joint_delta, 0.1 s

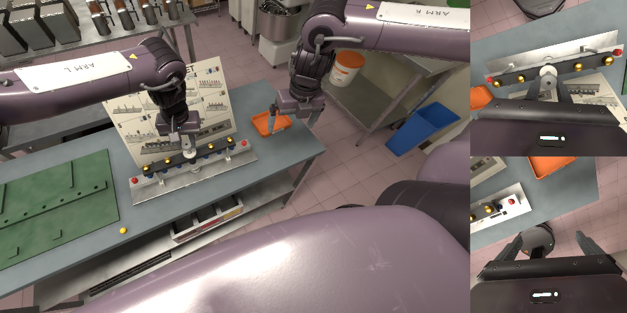R joints 123 68 -124 115 -83 9 149, 419 -332 1022, -1 0 -100, -26 -97 0, 110. L joints 99 1 -111 71 -72 15 144, 519 -32 964, 0 -1 -100, 31 95 -1, 31. Torso joints 781. Base. Camera 121 -30 1478, 49 -21 -85, -39 -92 0

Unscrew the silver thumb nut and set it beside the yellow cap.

R499500500500501500500500 L540524491552501521468469 B500500500
